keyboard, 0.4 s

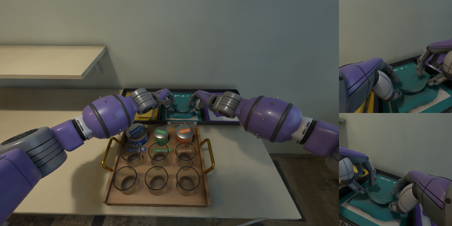R 105 453 479, -38 90 22, -2 -24 97, 18, tips 15 30 125, 24 63 125, 6 64 126, -10 40 65. L 12 453 487, 44 88 17, -6 22 -97, 19, tips 15 -30 124, 23 -64 126, 6 -64 125, -10 -40 66. Base. Head 0 46. Camera 1294, 0 72 70, 100 0 0

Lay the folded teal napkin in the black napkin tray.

R> d4 r2 s1 L> a4 r2 x1 thumb 1 -1 0 index 0 2 -1
